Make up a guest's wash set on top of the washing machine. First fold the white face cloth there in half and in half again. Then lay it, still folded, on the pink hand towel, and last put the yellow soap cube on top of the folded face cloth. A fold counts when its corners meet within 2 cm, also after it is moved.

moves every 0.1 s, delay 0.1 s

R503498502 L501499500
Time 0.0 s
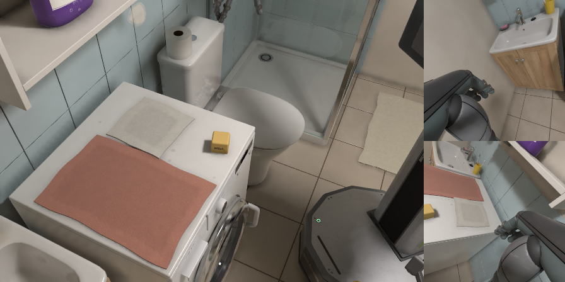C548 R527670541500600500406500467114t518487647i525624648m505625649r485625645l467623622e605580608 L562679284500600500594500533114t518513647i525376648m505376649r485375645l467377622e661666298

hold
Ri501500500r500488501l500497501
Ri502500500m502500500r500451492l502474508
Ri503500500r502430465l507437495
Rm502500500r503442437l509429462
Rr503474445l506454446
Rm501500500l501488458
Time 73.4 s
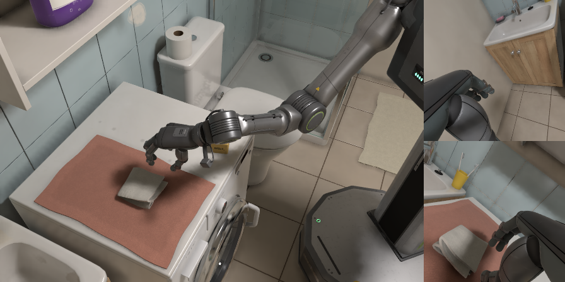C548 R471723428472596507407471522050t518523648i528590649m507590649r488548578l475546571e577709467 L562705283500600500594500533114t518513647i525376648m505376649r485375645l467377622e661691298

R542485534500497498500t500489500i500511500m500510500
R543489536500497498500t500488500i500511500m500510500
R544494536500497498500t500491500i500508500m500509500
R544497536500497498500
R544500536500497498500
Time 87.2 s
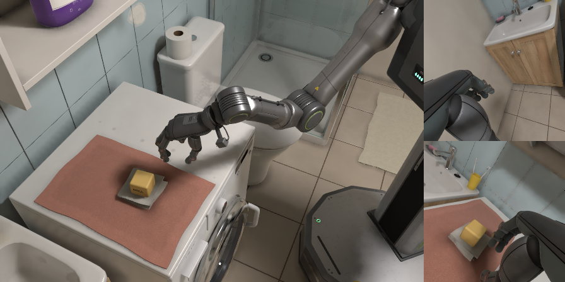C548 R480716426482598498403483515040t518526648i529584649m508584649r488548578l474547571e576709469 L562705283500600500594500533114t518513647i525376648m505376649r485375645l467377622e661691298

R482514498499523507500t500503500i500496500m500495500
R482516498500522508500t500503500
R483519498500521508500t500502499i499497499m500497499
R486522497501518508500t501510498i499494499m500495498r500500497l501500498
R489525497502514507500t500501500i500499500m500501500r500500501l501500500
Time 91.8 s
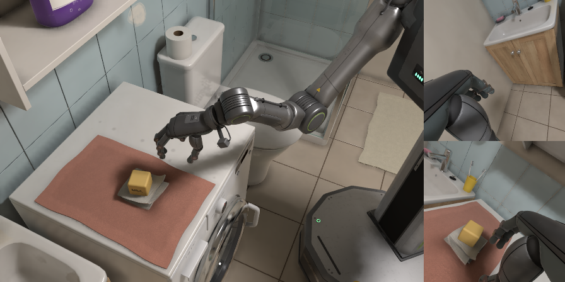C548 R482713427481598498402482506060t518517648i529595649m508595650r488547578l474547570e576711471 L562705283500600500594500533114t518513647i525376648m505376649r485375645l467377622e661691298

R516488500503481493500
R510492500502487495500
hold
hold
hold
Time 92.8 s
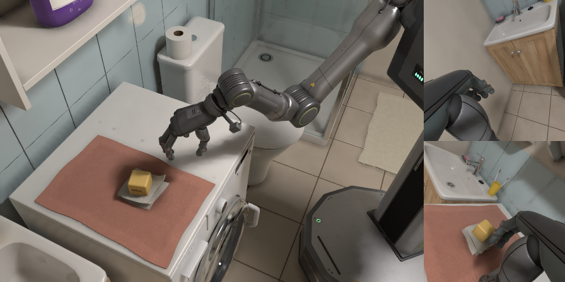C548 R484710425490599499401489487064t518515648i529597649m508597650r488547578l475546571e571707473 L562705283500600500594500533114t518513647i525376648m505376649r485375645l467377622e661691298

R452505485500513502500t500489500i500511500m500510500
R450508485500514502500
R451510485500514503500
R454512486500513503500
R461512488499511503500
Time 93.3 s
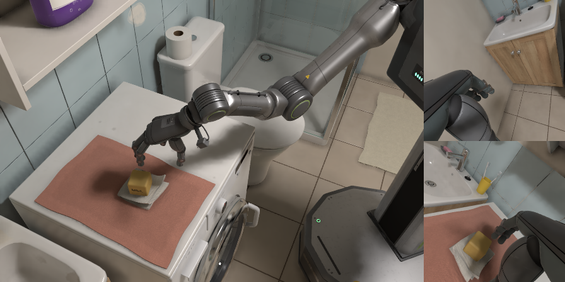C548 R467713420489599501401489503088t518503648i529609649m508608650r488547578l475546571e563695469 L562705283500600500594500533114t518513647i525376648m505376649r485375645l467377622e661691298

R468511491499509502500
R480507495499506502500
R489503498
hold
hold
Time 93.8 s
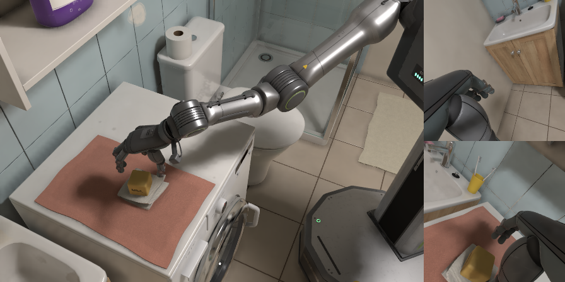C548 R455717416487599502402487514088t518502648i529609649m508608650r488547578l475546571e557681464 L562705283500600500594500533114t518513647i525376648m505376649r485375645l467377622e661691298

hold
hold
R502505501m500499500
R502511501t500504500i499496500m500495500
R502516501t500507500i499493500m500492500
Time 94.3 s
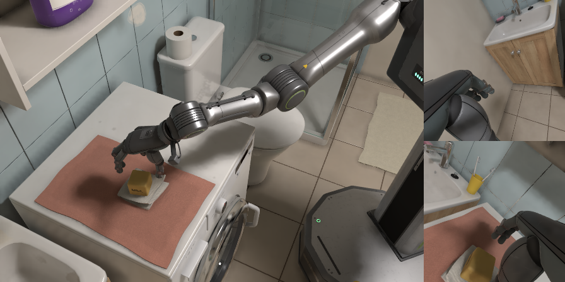C548 R455718416486599502402486514088t518503648i529609649m508608650r488547578l475546571e557682464 L562705283500600500594500533114t518513647i525376648m505376649r485375645l467377622e661691298

R501519501t500510500i500490500m500490500
R501520501t500510500i500489500m500489500
R501520501501499500500t500510500i500489500m500489500
R502519501t500509500i500489500m500489500
R502516501t500510500i500489500m500499500
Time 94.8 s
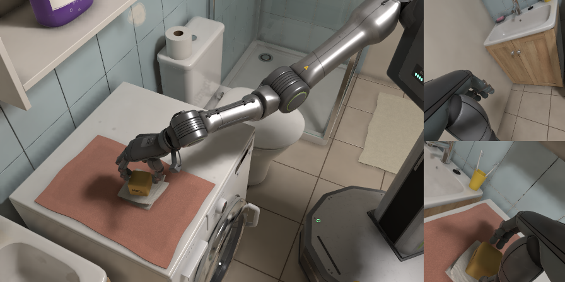C548 R455725415486599502402486514059t518517648i528593650m508592650r488547578l475546571e558683463 L562705283500600500594500533114t518513647i525376648m505376649r485375645l467377622e661691298

R503513501500500500500t500509500i500501500
Rt500505500
Rt500503499i499492499m499492499r500501499l500500499
Rr500501498l500501498
Rr500501497l500501497
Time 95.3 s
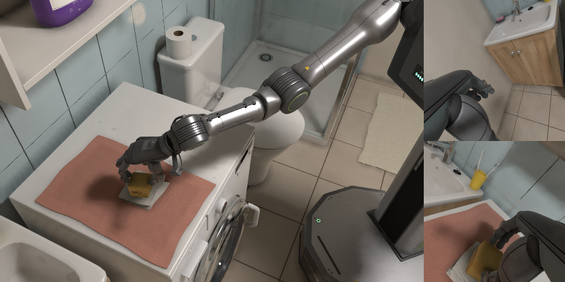C548 R454727415484599502402484514052t518523648i528593649m508592649r488548578l475546570e558683463 L562705283500600500594500533114t518513647i525376648m505376649r485375645l467377622e661691298

hold
Rt501505499i500494499m500494499r500500498
Rm500495499
hold
R504506502
R504499502
R505491501
R511484495
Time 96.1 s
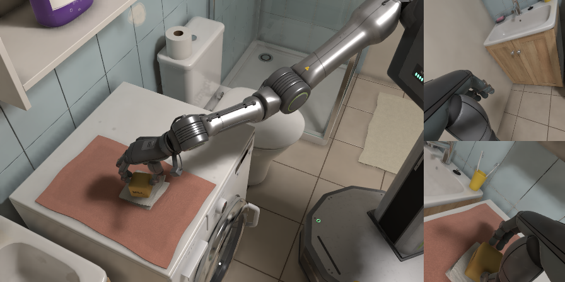C548 R454726415484599502402484514051t518521648i528590649m508590649r488548575l474547568e559683463 L562705283500600500594500533114t518513647i525376648m505376649r485375645l467377622e661691298

R519480487500499498500
R530482475500497499500
R539487467500496499500t500506499i500497500m500495499l501500499
R546494461500496500500t500507499i500497500r500501499
R548500459500496500500t500508499m500494499l500500499
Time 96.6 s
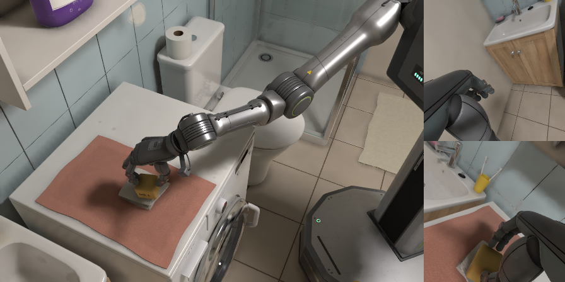C548 R463721407486599502402486511042t518525647i528584649m507586648r488548575l475547567e564688458 L562705283500600500594500533114t518513647i525376648m505376649r485375645l467377622e661691298

R545510461t500507500i499496500m500495500r500501498l500500499
R539518466500497499500t500496501i500502500m500502501r500500502l500500501
R526517478t499497501i500499500m500500501r500499505l500499504
Rt500500501i501498501m500498501
Rt500509499i500496500m500495499r500500501l500500501
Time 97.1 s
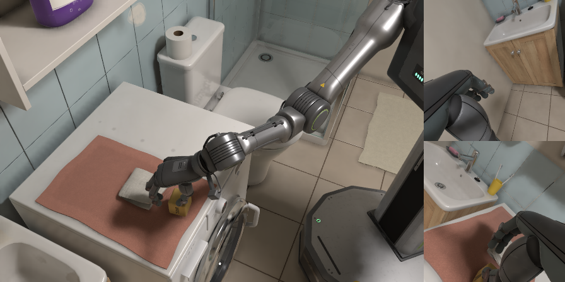C548 R477725394486599502401486507037t518528647i528583649m507583649r489548576l475547568e573692451 L562705283500600500594500533114t518513647i525376648m505376649r485375645l467377622e661691298

Rt502519496i499492498m500491497r500500497l501501497
Rt502524493i498488497m500488496
Rt500494502i500502501m500503502r499500500l501500500
Ri501506502m500506503r500500503l500499503
R502501501
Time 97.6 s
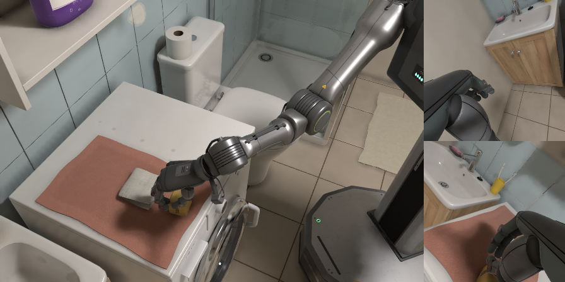C548 R478727393486599502401486507015t519542646i527575648m507575648r488548576l475547568e574693451 L562705283500600500594500533114t518513647i525376648m505376649r485375645l467377622e661691298

R502510500t499494501r500500502
R503519499499500500500
R502522500
R502520501
hold
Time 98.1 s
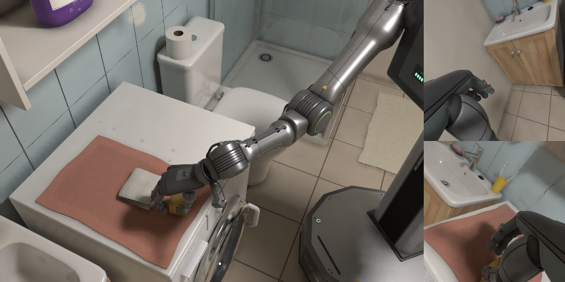C548 R479731393487599501401486507030t518532648i528579649m507579649r488548578l475546571e575694451 L562705283500600500594500533114t518513647i525376648m505376649r485375645l467377622e661691298

hold
hold
hold
R500491499500499501500
R499481497
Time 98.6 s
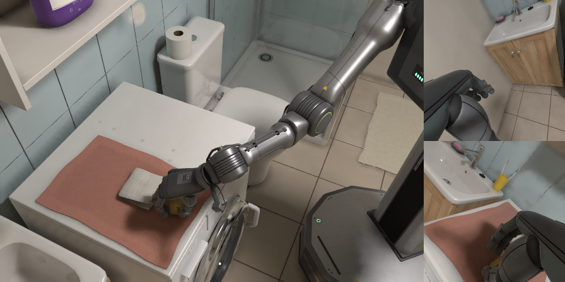C548 R479734393486599501401486507030t518532648i528579649m507579649r488548578l475546571e575694451 L562705283500600500594500533114t518513647i525376648m505376649r485375645l467377622e661691298

R499464499500497504500
R500454504500494506500
R501457516500490511500
R501467528500486515500
R499481540499483518500
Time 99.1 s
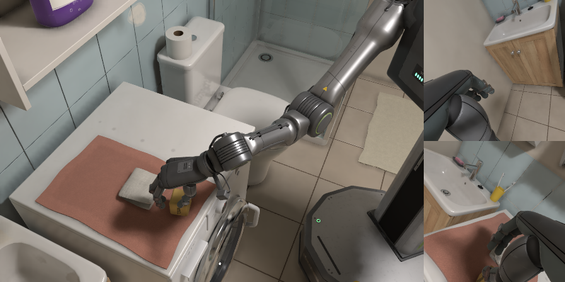C548 R478721394479598500402479500030t518532648i528579649m507579649r488548578l475546571e576695451 L562705283500600500594500533114t518513647i525376648m505376649r485375645l467377622e661691298

R498492548498480521500
R497500553497479522500
R497504556495479523500
R497508556494479524500
R497512555492479524500
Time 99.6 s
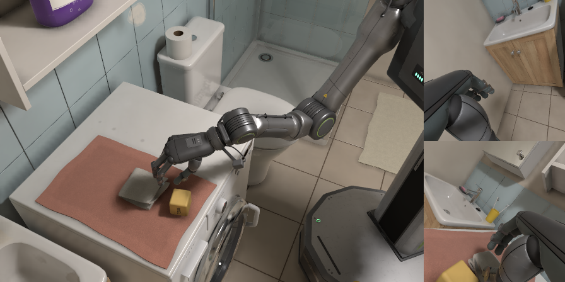C548 R476718410455589488414454477030t518532648i528579649m507579649r488548578l475546571e585716467 L562705283500600500594500533114t518513647i525376648m505376649r485375645l467377622e661691298

R497523549491480522500
R497534541491482521500
R498540531491486517500
R498539523492490513500
R499529515494494509500
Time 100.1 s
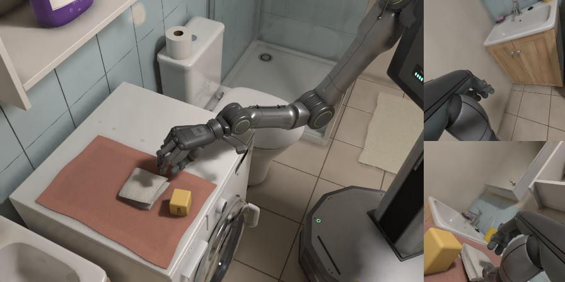C548 R474728425439572467438430464030t518532648i528579649m507579649r488548578l475546571e593730492 L562705283500600500594500533114t518513647i525376648m505376649r485375645l467377622e661691298

R499517510
R500508505
hold
hold
hold
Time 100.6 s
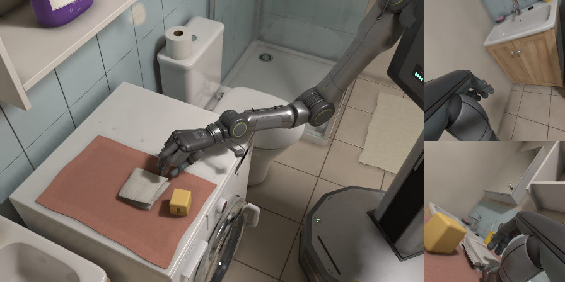C548 R473734427436567461443425465030t518532648i528579649m507579649r488548578l475546571e595732498 L562705283500600500594500533114t518513647i525376648m505376649r485375645l467377622e661691298

R505499496
R510499490
R512499483500501499500
R511500477
R504500474
R497500474
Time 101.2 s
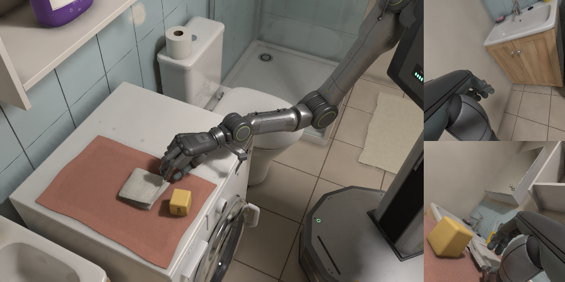C548 R476734423436567462443426465030t518532648i528579649m507579649r488548578l475546571e597733494 L562705283500600500594500533114t518513647i525376648m505376649r485375645l467377622e661691298

R491500478
R489500485
R490500492
R492500498
R493499501
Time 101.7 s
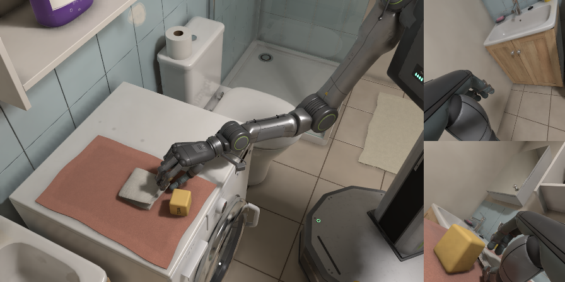C548 R473734415436567462442426465030t518532648i528579649m507579649r488548578l475546571e594730488 L562705283500600500594500533114t518513647i525376648m505376649r485375645l467377622e661691298

R494499503499500500500
R495498503
R496499504
R497499503
R500499502
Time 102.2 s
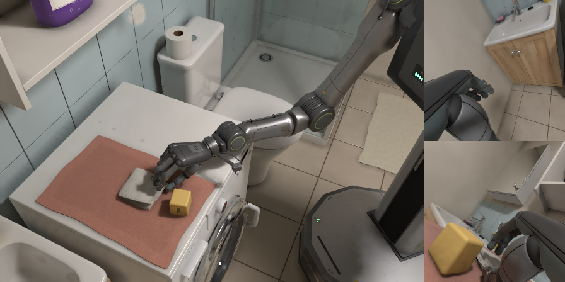C548 R471734415437567462442426466030t518532648i528579649m507579649r488548578l475546571e592729488 L562705283500600500594500533114t518513647i525376648m505376649r485375645l467377622e661691298

R506498500
R513498500
R518497507
R519497517
R514496526
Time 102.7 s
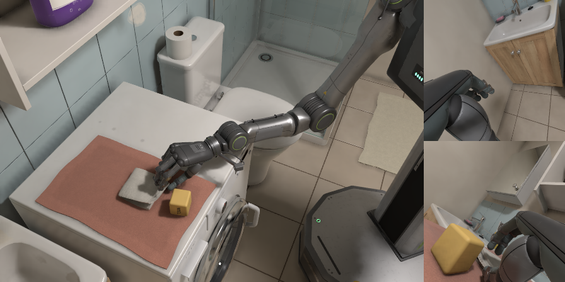C548 R473734415436567462442426466030t518532648i528579649m507579649r488548578l475546571e594730488 L562705283500600500594500533114t518513647i525376648m505376649r485375645l467377622e661691298

R507497532
R498497530
R493499526
R493498517
hold
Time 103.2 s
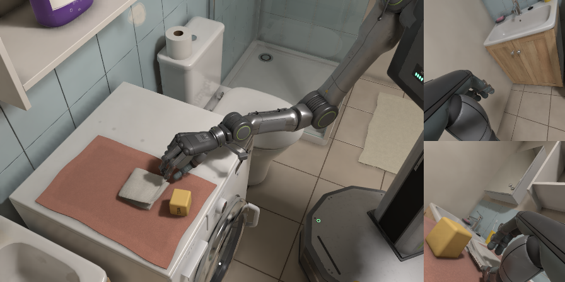C548 R475734425436567462442426466030t518532648i528579649m507579649r488548578l475546571e597733496 L562705283500600500594500533114t518513647i525376648m505376649r485375645l467377622e661691298

hold
hold
hold
R500499502
R500498502t500499500i500501500m500501500
R501492502502499501500t500496500i500505500m500505500
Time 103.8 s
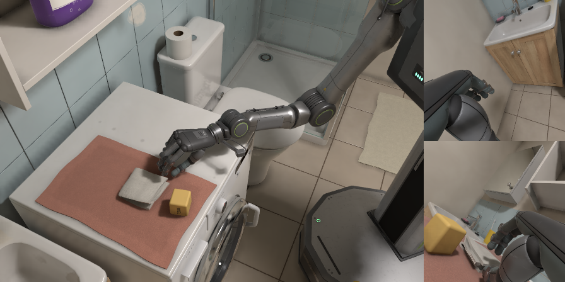C548 R474733427436567462442426466030t518532648i528579649m507579649r488548578l475546571e596733498 L562705283500600500594500533114t518513647i525376648m505376649r485375645l467377622e661691298

R501485501505497501500t500492500i500508500m500508500
R502478501511495502500t500490500i500510500m500510500
R502475500516493503500t500489500i500510500m500511500
R503473498519491504500t500489500i500511500m500511500
R505473495521490505500t500489500i500511500m500511500
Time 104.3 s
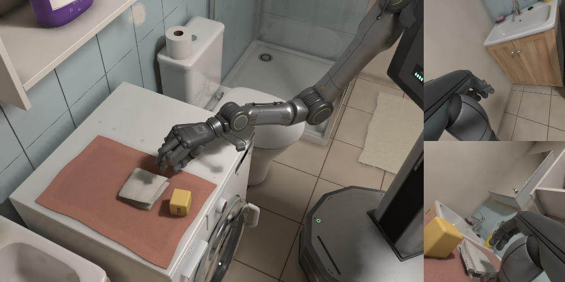C548 R474728428437570466446429455055t518519648i528592649m507593649r488548578l475546571e593732498 L562705283500600500594500533114t518513647i525376648m505376649r485375645l467377622e661691298

R507474491521489505500t500489500i500511500m500511500
R509476487522489505500t500489500i500511500m500511500
R511482483522489504500
R512486479522490504500
R513493476522490504500
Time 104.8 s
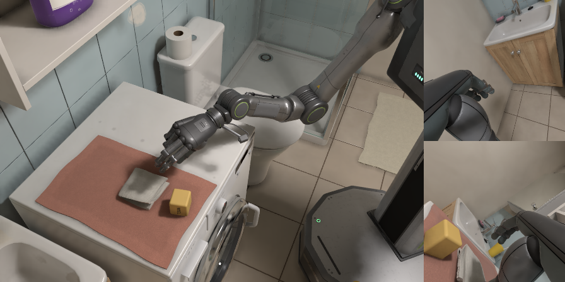C548 R477719423436574478458443429087t517504648i528608649m508608649r488548578l475546571e587728495 L562705283500600500594500533114t518513647i525376648m505376649r485375645l467377622e661691298

R513496475522490504500
R514499475522489504500
R513500475522489504500
R513502475522489505500
R512503474522490505500
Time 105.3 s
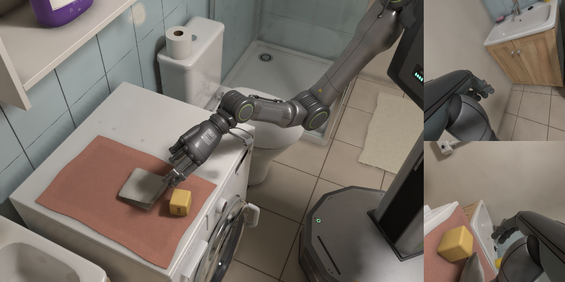C548 R481719414434574491472465411088t517503648i528609649m508609649r488548578l475546571e586724485 L562705283500600500594500533114t518513647i525376648m505376649r485375645l467377622e661691298

R511505474521490504500
R510506475520491504500
R508506477517492503500
R506507480512494502500
R504504487
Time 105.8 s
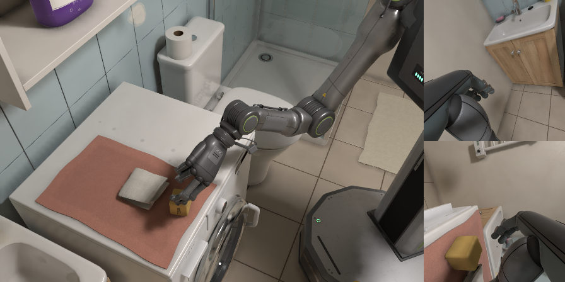C548 R485721405430571502485489402088t517503648i528609649m508609649r488548578l475546571e586720473 L562705283500600500594500533114t518513647i525376648m505376649r485375645l467377622e661691298

R502502493503498501500
hold
hold
hold
R501506502t500501500i500499500m500498500
R501512502t500505500i500495500m500495500
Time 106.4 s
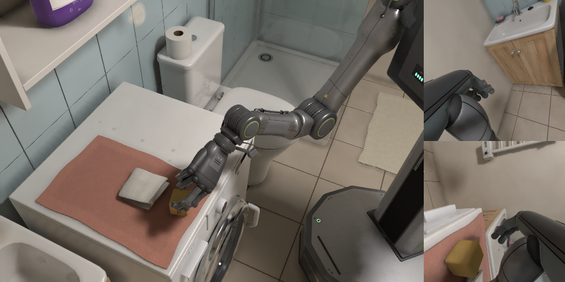C548 R485722402429570504488493401088t517503648i528609649m508609649r488548578l475546571e587718470 L562705283500600500594500533114t518513647i525376648m505376649r485375645l467377622e661691298

R501519502t500508500i500492500m500492500
R501522502t500510500i500490500m500490500
R501523502t500511500i500489500m500489500
R501523502t500510500i500489500m500489500
R501521502t500510500i500489500m500489500
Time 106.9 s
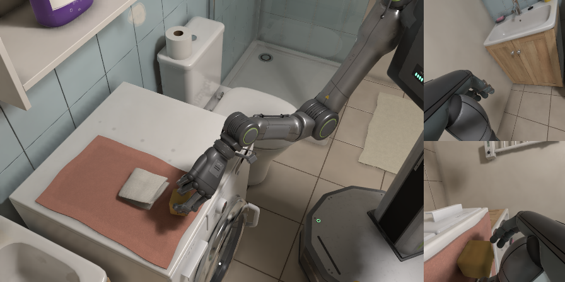C548 R485729402429570504488493401062t518516648i528595649m507595649r488548578l475546571e589720470 L562705283500600500594500533114t518513647i525376648m505376649r485375645l467377622e661691298

R501519502t500509500i500489500m500489500
R501514502500501499500t501502499i500498499m500498499
Rt503515498i499495499m500495498r500500497l500501498
Rt505527495i499490498m500490496l501500497
Rt505530494i499487498m500487496r500500496l501501497
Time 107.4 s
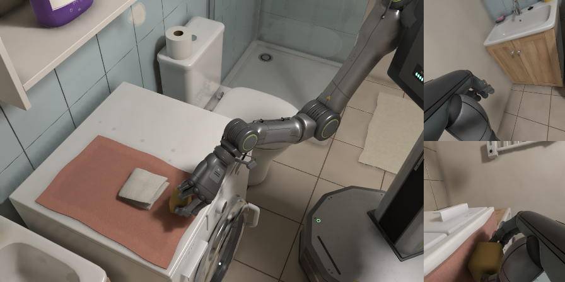C548 R485735402429570504487493401052t516520648i528589649m507589649r488548577l474547569e591721471 L562705283500600500594500533114t518513647i525376648m505376649r485375645l467377622e661691298

R501502501t505531493i499485497m499484496r500500497l501501497
Ri499484497r500500497l501501497
Rr500500497l500500497
Rr500501497l500500497
Rr500501497
R501501501t506531493r500501497l500501497
R500494501
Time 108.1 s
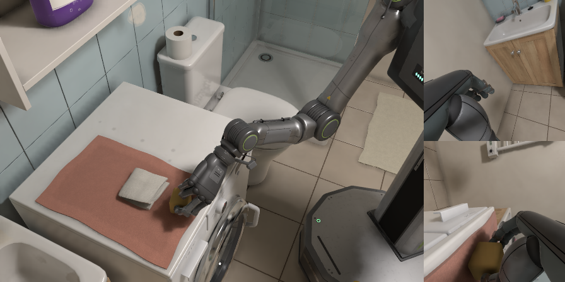C548 R485735402429570505487493401050t516520648i528588649m507588649r489549570l475548563e591721471 L562705283500600500594500533114t518513647i525376648m505376649r485375645l467377622e661691298

R500485502499500499500r499501497
R498476502493505497500l500501499
R497469503487511494500
R494466504479518491500t502532492r500502499
R492468506474523488500
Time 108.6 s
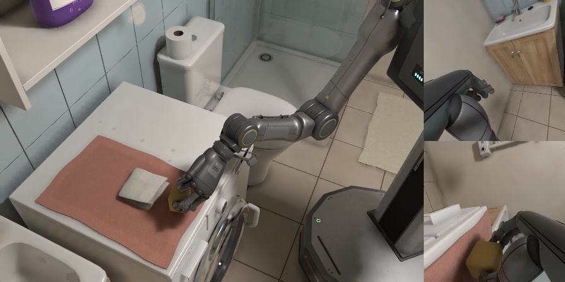C548 R485729402432573503480486403050t520520648i529588649m507587649r488550567l474549561e589721471 L562705283500600500594500533114t518513647i525376648m505376649r485375645l467377622e661691298

R488471508470526486500
R486475510469527485500t500530493
R484478511468528485500
R483482512468528485500
R482486514468528485500
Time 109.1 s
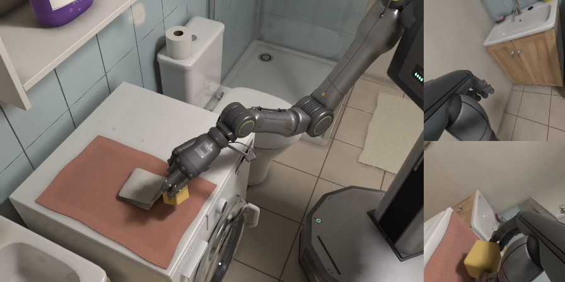C548 R480719405449585492441458431050t520520648i529588649m507588649r488551567l474550561e584718473 L562705283500600500594500533114t518513647i525376648m505376649r485375645l467377622e661691298

R482490514468528485500t499531493i498485497m500486495
R481493514468529485500
R481495515467529485500
R481496515467529485500
R481498516467529484500
